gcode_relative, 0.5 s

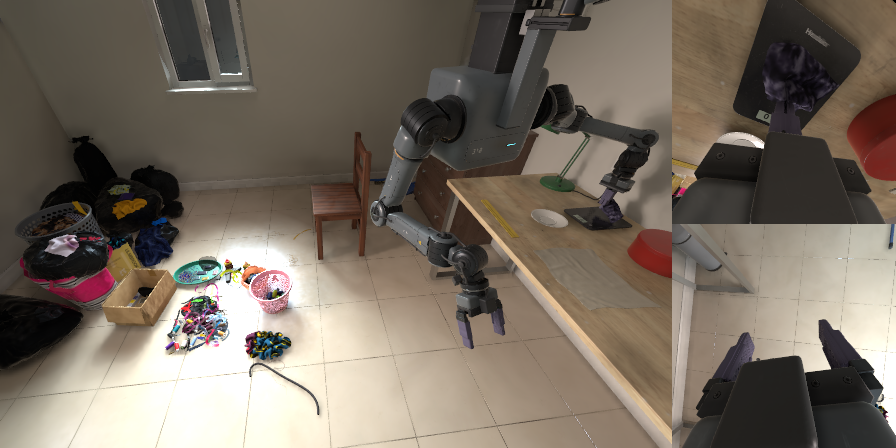R 445 -249 913, 57 0 -82, 0 -100 0, 94. L 116 762 902, 0 0 -100, 100 6 0, 2. Base. Camera 708 -767 1607, -75 29 -60, 36 93 0

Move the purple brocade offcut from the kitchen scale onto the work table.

T1 G91 G1 X-0.2 Y0.2 Z8.0
T2 G91 G1 X-0.4 Y0.0 Z9.6 A0.0 B0.0 C0.0 S0.2
